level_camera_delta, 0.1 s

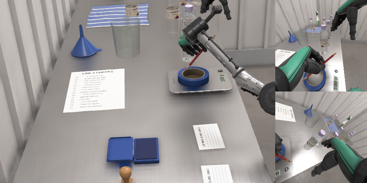R 249 619 1615, 0 100 0, -70 0 71, 96, tips 15 -12 123, 21 106 124, 4 106 125, -13 107 122, -28 104 102. L 184 694 1480, 44 82 36, 52 10 -85, 2, tips 16 -38 124, 20 -56 125, 4 -54 125, -13 -51 121, -27 -51 109. Camera 827, -3 50 86, 100 7 0

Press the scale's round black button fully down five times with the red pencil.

R500500500 L510492505513498484498t499486495i500509497m500504498r500501499l500500500
